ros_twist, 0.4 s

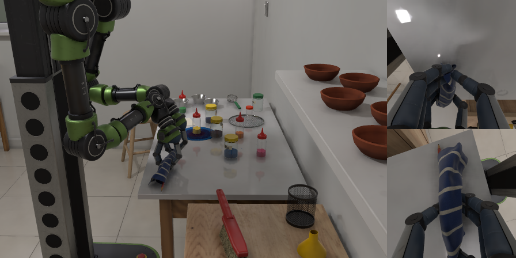R 304 2 38, -6 -32 -94, -99 17 1, 9, tips 0 -13 145, 12 14 146, -12 13 146. L 322 99 52, -2 -30 -95, 100 -9 1, 0, tips 0 7 143, 12 -8 146, -12 -8 145. Base. Camera 507 -1347 728, -7 93 -37, 100 7 -1

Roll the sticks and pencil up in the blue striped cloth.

right_twist: {linear: {x: 0.000, y: 0.000, z: 0.000}, angular: {x: 0.00, y: 0.00, z: 0.00}}
right_gripper: {position: 0.009}
right_thumb: {thumb_x: 0.000, thumb_y: 0.000, thumb_z: 0.000}
right_index: {index_x: 0.000, index_y: 0.000, index_z: 0.000}
right_middle: {middle_x: 0.000, middle_y: 0.000, middle_z: 0.000}
left_twist: {linear: {x: 0.000, y: 0.000, z: 0.000}, angular: {x: 0.00, y: 0.00, z: 0.00}}
left_gripper: {position: 0.000}
left_thumb: {thumb_x: 0.000, thumb_y: 0.000, thumb_z: 0.000}
left_index: {index_x: 0.000, index_y: 0.000, index_z: 0.000}
left_middle: {middle_x: 0.000, middle_y: 0.000, middle_z: 0.000}
cmd_vel: {linear: {x: 0.000, y: 0.000}, angular: {z: 0.000}}
